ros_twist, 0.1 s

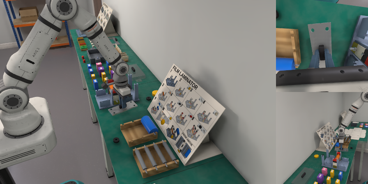R 528 21 84, 0 0 -100, -10 100 0, 13. Base. Camera 205 -889 789, 35 76 -55, 90 -43 -3

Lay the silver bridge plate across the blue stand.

twist: {linear: {x: 0.056, y: 0.099, z: 0.150}, angular: {x: 0.00, y: 0.00, z: 1.16}}
gripper: {position: 0.008}
cmd_vel: {linear: {x: 0.000, y: 0.000}, angular: {z: 0.00}}
